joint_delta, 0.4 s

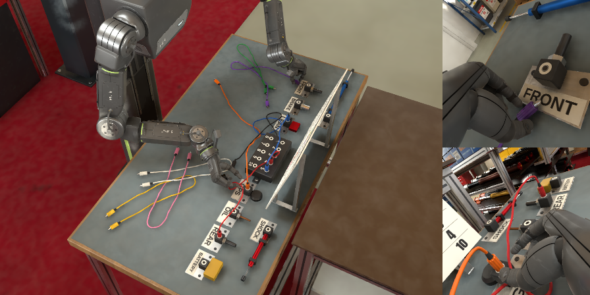R joints -10 19 -22 101 -56 -54 159, 491 -254 53, 90 17 -41, 17 -99 -4, 11, tips 13 23 104, 13 56 105, 5 36 62, -8 34 55, -18 33 50. L joints 64 50 -108 97 31 -76 128, 479 317 16, 0 0 -100, -56 -83 0, 10, tips 13 -23 104, 13 -55 106, 6 -36 62, -8 -34 55, -18 -33 50. Torso joints 765. Base. Camera 902 -1080 1381, -31 54 -78, 89 46 -3

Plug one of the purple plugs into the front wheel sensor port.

R501499500498500500499501t500501500i500500500m500500500r500501499l500500499 L493494500489496507502499t500498500i500503500m500500500r500500500l500500499 B500500500
